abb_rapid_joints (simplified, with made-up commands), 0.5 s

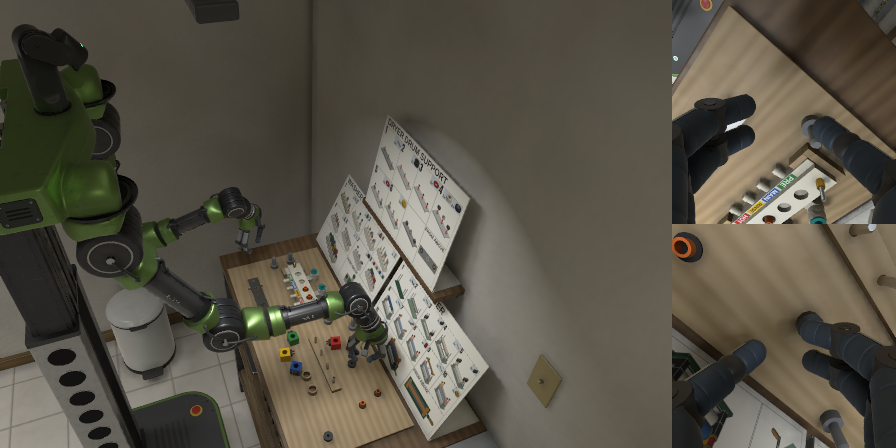R joints 5 23 71 -18 -67 -147, 638 -292 78, -12 7 -99, -81 57 14, 23, tips 0 -21 145, 12 19 146, -12 20 146. L joints -5 -8 117 -24 -77 -142, 459 235 124, 0 -1 -100, 82 57 0, 39, tips 0 29 146, 12 -27 146, -12 -27 146. Torso joints 759. Base. Camera 172 -1090 1353, 31 70 -65, 92 -38 4
T_ROB_R: MoveAbsJ [5.0,23.3,71.0,-17.5,-66.9,-146.9], v10, fine, tool0;
T_ROB_R: g_MoveTo 23.2;
T_ROB_R: Set_thumb [0.0,-20.9,145.1];
T_ROB_R: Set_index [11.5,19.4,146.2];
T_ROB_R: Set_middle [-11.5,19.5,146.5];
T_ROB_L: MoveAbsJ [-4.6,-8.5,117.1,-24.5,-76.6,-141.7], v10, fine, tool0;
T_ROB_L: g_MoveTo 38.7;
T_ROB_L: Set_thumb [0.0,28.6,145.5];
T_ROB_L: Set_index [11.5,-27.2,146.5];
T_ROB_L: Set_middle [-11.5,-27.2,146.5];
Set_torso [759.4];
Set_base [0.0,0.0,0.0];

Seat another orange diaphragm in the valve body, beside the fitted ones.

T_ROB_R: MoveAbsJ [14.9,28.8,59.1,-13.0,-57.3,-155.6], v200, fine, tool0;
T_ROB_R: g_MoveTo 23.1;
T_ROB_R: Set_thumb [0.0,-21.2,145.2];
T_ROB_R: Set_middle [-11.5,19.9,146.5];
T_ROB_L: g_MoveTo 39.0;
T_ROB_L: Set_thumb [0.0,29.0,146.0];
T_ROB_L: Set_index [11.5,-27.6,146.5];
T_ROB_L: Set_middle [-11.5,-27.6,146.5];
Set_base [0.1,0.1,0.0];
